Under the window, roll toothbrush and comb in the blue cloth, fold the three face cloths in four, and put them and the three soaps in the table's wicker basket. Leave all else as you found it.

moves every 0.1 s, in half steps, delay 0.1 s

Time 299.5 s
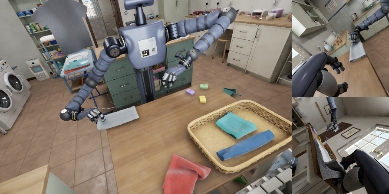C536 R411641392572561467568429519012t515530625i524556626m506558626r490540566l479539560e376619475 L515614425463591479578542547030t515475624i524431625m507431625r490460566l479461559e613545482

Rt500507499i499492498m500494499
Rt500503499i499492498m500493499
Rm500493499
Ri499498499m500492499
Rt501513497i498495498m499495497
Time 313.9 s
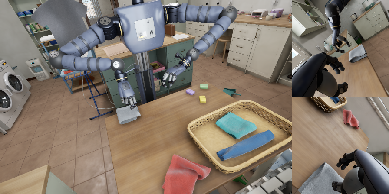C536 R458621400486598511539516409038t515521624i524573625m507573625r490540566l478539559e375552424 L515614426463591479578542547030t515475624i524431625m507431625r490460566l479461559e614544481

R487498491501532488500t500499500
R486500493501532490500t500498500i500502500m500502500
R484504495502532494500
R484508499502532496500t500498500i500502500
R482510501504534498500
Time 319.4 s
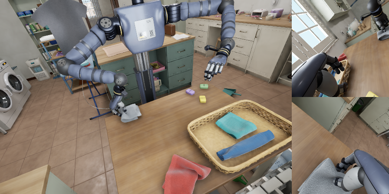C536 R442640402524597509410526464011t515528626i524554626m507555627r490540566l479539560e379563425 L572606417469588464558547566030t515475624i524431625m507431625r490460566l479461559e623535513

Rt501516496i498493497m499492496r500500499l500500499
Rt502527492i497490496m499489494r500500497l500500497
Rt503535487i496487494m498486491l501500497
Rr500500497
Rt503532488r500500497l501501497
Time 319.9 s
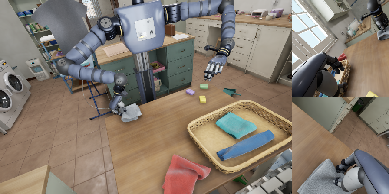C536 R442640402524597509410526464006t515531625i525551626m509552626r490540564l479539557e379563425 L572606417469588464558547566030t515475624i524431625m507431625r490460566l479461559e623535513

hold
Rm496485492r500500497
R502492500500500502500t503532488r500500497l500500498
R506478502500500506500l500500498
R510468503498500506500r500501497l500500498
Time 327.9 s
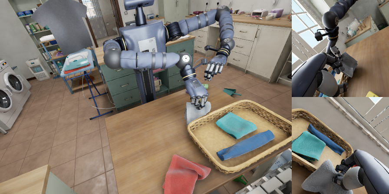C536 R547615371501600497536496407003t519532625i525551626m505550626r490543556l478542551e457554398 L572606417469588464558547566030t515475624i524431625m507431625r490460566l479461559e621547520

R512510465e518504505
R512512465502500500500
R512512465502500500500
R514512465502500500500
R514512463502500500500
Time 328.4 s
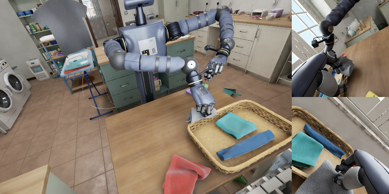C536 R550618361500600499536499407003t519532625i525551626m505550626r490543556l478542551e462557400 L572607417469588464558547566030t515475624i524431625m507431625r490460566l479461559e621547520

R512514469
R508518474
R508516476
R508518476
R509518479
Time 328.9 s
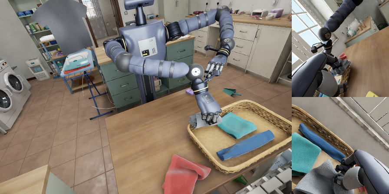C536 R553623354500600500536500407003t519532625i525551626m505550626r490543556l478542551e468562402 L572606417469588464558547566030t515475624i524431625m507431625r490460566l479461559e621547520

R509518479
R507522480
R507524482e519530509
R505526484e519538509
R505528484e521536511
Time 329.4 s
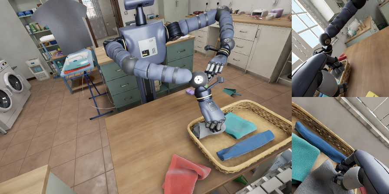C536 R555629349500600500536500407003t519532625i525551626m505550626r490543556l478542551e473569405 L572607417469588464558547566030t515475624i524431625m507431625r490460566l479461559e621547520

R505526482e519530515
R507526484e523524518
R505526484e525516518
R505526486
R503516492
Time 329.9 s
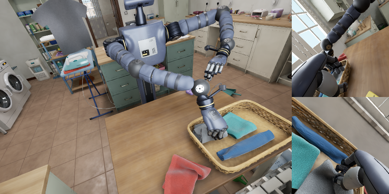C536 R557636344500600500536500407003t519532625i525551626m505550626r490543556l478542551e480575409 L572607417469588464558547566030t515475624i524431625m507431625r490460566l479461559e621547520

hold
hold
R500500498496500500500
R502500496494500498500t498525491i496489496m500491495r500499502l500499501
R502500494494500498500t497509496i499503499m501505498r500498506l501498505
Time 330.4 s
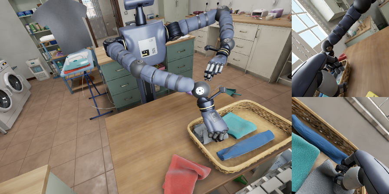C536 R557636344501600498536498407003t519532625i525552626m505550626r490543556l478542551e480575409 L572606417469588464558547566030t515475624i524431625m507431625r490460566l479461559e621547520

R502500494494500498500t496506498i499504499m501506499r500498505
R505498488490500495500t496496499i500513499m501515499r500498507l501498507
R505494480486500495500t495500500i498506499m500507500r500499505
R508492476484500495500t496492499i497512498m500513499r500500504
R510492477484500493500t497493499i499507499m500506500
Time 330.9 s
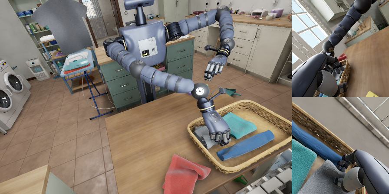C536 R558636339504599488535487407019t514530624i523564625m506564625r490540565l479539559e480576410 L572607417469588464558547566030t515475624i524431625m507431625r490460566l479461559e621547520

R507488480482500493500t500494499i500504500m500504500
R505484482482500493500t501499501m500499501
R505480482482500493500i500498501e490506495
R505478484482500495500t501502500i500501500m500499500e490508497
R497470492488500495500t501500500i501500500
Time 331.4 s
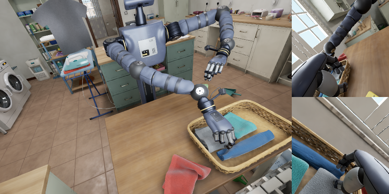C536 R560631334510596472534471411027t515526625i523568625m506568625r490541566l479539559e478577409 L572606417469588464558547566030t515475624i524431625m507431625r490460566l479461559e621547520

R488460499492500495500i500501500m500501500
R482454501494500498500
R482454501494500498500t500498500i500501500m500502500
R482454501494500498500
R484456501494500498500
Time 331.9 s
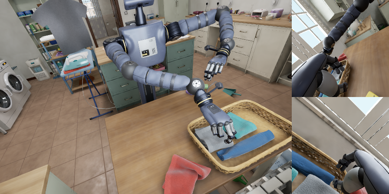C536 R557619334513593466533464413030t515525624i524569625m506569625r490541566l479539559e468572403 L572606417469588464558547566030t515475624i524431625m507431625r490460566l479461559e621547520

R490474501
R496490500
hold
hold
hold
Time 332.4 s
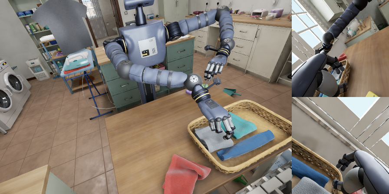C536 R555616333513593465533462413030t515524624i524569625m506569625r490541566l479539559e466570401 L572607417469588464558547566030t515475624i524431625m507431625r490460566l479461559e621547520

hold
R468498496498498500500
R437496490496498500500
R421496485496498498500
R423496487496498498500
R423496487494498498500
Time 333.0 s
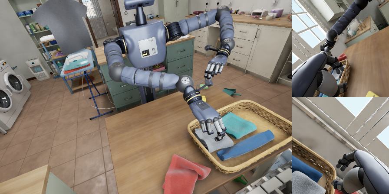C536 R543615331515592463534460415030t515524624i524569625m506569625r490541566l479539559e449570397 L572606417469588464558547566030t515475624i524431625m507431625r490460566l479461559e621547520

R427496487494498498500
R427496487496498498500e424494495
R425496487496498498500e424492499
R423494485496498498500e424496503
R425498487496498498500e430500505
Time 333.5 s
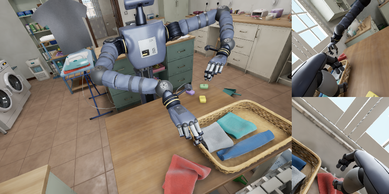C536 R523614328517589458534455418030t515524624i524569625m506569625r490541566l479539559e428570396 L572607417469588464558547566030t515475624i524431625m507431625r490460566l479461559e621547520

R427506485494498498500e433508510
R427516485492498497500e433510514
R425522483490498495500
R425524483492498495500
R427522483492496495500
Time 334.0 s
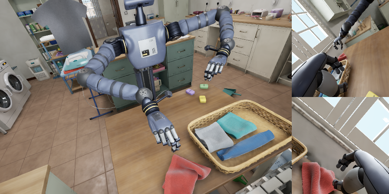C536 R503617323521586453534448422030t515524624i524569625m506569625r490541566l479539559e411573400 L572607417469588464558547566030t515475624i524431625m507431625r490460566l479461559e621547520

R427520483492496497500
R427522483492498497500e448516525
R427522483490498495500e452516525
R427522483490498495500
R431522485492498495500
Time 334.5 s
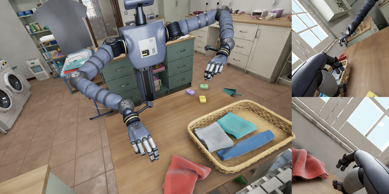C536 R484622319525581447535441427030t515524624i524569625m506569625r490541566l479539559e397578406 L572607417469588464558547566030t515475624i524431625m507431625r490460566l479461559e621547520

R457512489496498498500
R484504497
hold
R502500500
R504502500498498500500
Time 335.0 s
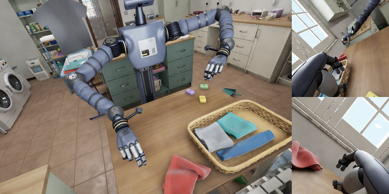C536 R476625317527579445535439429030t515524624i524569625m506569625r490541566l479539559e394580409 L572607417469588464558547566030t515475624i524431625m507431625r490460566l479461559e621547520

R515510509496492496500
R531520518492484493500t500499500i500501500m500501500
R538526525490478493500
R540526525490478493500i500501500m500502500
R538524525491478491500t500499500i500501500m500501500
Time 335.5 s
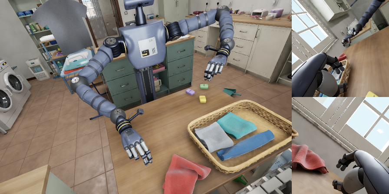C536 R483629321537575445541434437032t515523624i524570625m506570625r490541566l479539559e395590411 L572607417469588464558547566030t515475624i524431625m507431625r490460566l479461559e621547520

R538524525491478491500t500498500i500501500m500501500
R541526523490478493500i500501500
R543524523490478493500i500501500m500501500
R539526523492480493500
R531526520492482493500e570600557
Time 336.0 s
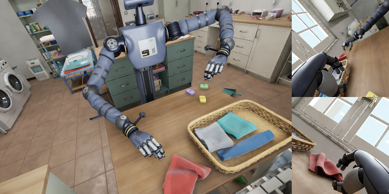C536 R495635327552567448548426452035t515522624i524572625m506572625r490541566l479539559e405614421 L572607417469588464558547566030t515475624i524431625m507431625r490460566l479461559e621547520

R517516513494488496500
hold
hold
R500498500
hold
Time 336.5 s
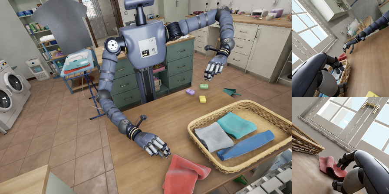C536 R498638330557565450549424458035t515522624i524572625m506572625r490541566l479539559e411622426 L572606417469588464558547566030t515475624i524431625m507431625r490460566l479461559e621547520

hold
R502498500
R502496500
hold
hold
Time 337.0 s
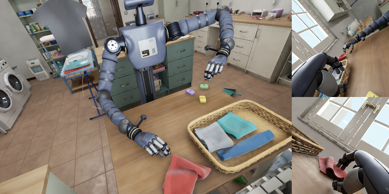C536 R498637330558565450549424458035t515522624i524572625m506572625r490541566l479539559e411621426 L572607417469588464558547566030t515475624i524431625m507431625r490460566l479461559e621547520

hold
R514502495
R529502488
R537502484
R535502484
R529504486
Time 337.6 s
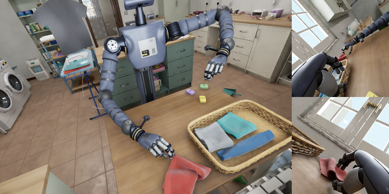C536 R504638327558565450549424458035t515522624i524572625m506572625r490541566l479539559e418622423 L572607417469588464558547566030t515475624i524431625m507431625r490460566l479461559e621547520

R519502487
R515502487
R515500485t500502500
R517500485t500501500i500499500m500499500
R517502489t500504500i500496500m500496500
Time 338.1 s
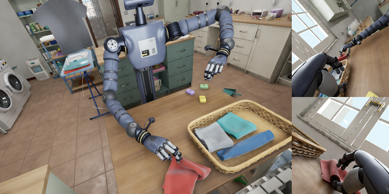C536 R510638323558565450549424458035t515522624i524572625m506572625r490541566l479539559e426621421 L572606417469588464558547566030t515475624i524431625m507431625r490460566l479461559e621547520

Ri500498500m500498500
R500498500t501513497i499494499m500494498r500500498l500501499
R496498502t502522493i499490497m500490496r500500497l500500497
R496500504t502524492i498488497m499488496
R496498504i499491498r500500497l501500497
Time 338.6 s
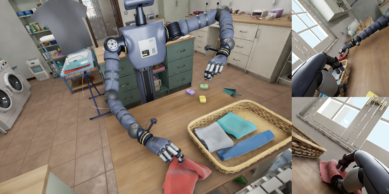C536 R511639322558565450549424458008t516540620i523562623m506563622r490541564l479539557e426621421 L572606417469588464558547566030t515475624i524431625m507431625r490460566l479461559e621547520

R496498504t501508498i499494499m500495499r500500497
R496498504t501508498i500493499m500495500l501501498
R496498504m500495499r500500497l500500498
Rt501510496i499491497m500493498l500500498
Rt500512496i498490497m500492498r500501497l500500498
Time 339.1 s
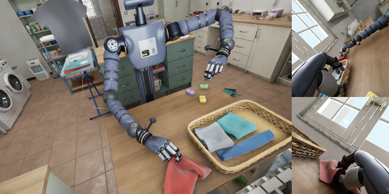C536 R510638323557565450549424458000t517545620i523560624m506558623r490540560l479539554e424621421 L572607417469588464558547566030t515475624i524431625m507431625r490460566l479461559e621547520

Rl500501498
Rt500512495i499489497m500492497
Rt501513494i499488496m499491496r499501498l500501499
Rt500514494l500501499
Rt500514494i498488496r499501499
Rr500501499l500501500
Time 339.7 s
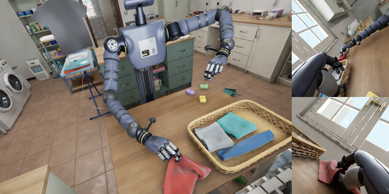C536 R510638323558565450549424458000t518545621i524559625m505556624r490543556l478542551e424621421 L572607417469588464558547566030t515475624i524431625m507431625r490460566l479461559e621547520

Rm500492496
Rt500515493m500491496
Ri498488495
R498502500
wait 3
R498494504496512498500
R496488506494522496500
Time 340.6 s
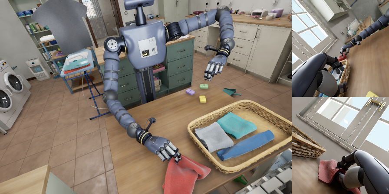C536 R510638323557564449548423457000t518545621i524559625m505555624r490543556l478542551e424622422 L572607417469588464558547566030t515475624i524431625m507431625r490460566l479461559e621547520

R495486508494526494500
R496484506492526493500
R496486506492526495500
R497488508494526496500e490496499
R498486506494526496500e500500502
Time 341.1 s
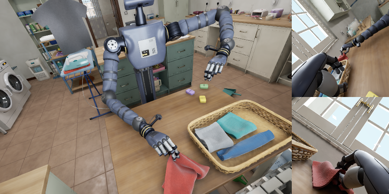C536 R508634324546558433534419453000t517545621i524558625m505555624r490543556l478542551e420622423 L572607417469588464558547566030t515475624i524431625m507431625r490460566l479461559e621547520

R496488506494524496500e509510509
R498494504496514498500
R500496502
hold
hold
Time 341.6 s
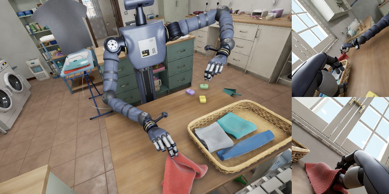C536 R507632325538555425525416451000t517545621i524558625m505556624r490543556l478542551e421623424 L572607417469588464558547566030t515475624i524431625m507431625r490460566l479461559e621547520

hold
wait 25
R491478507506502502500
R485456517514504507500
R482448523519502509500
R482454523521500511500
